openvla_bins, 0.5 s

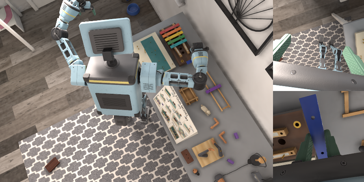R 480 -265 1925, 13 30 95, 44 84 -32, 25. L -389 -613 1845, 13 29 95, 99 5 -15, 110. Base. Camera 1926, -12 -30 -95

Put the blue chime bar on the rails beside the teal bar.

73 57 157 128 129 130 40 128 128 128 128 128 128 255 128 128 128
